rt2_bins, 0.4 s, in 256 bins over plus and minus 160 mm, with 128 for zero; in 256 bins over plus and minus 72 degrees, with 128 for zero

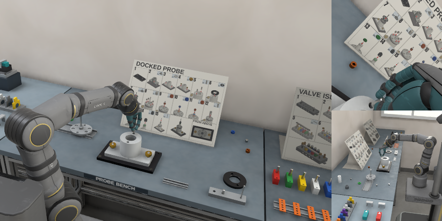R 428 -83 970, 2 -2 -100, 99 -17 2, 2, tips 13 33 104, 20 49 105, 5 46 105. Base. Camera -496 -399 1592, 86 19 -48, 26 -96 9

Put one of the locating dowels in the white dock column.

0 128 129 119 128 128 128 251 128 128 128 128 128 128 128 128 128 128 128 128
